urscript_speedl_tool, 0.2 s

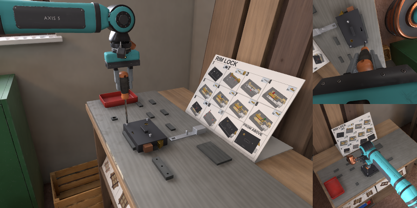R -114 267 757, 2 100 0, -93 2 -36, 33. Camera 478, 0 41 91, 100 0 0

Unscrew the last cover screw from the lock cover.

speedl(in_tool([-0.004, -0.005, 0.000, -0.02, 0.03, -1.48]), a=5)
rq_move(201)
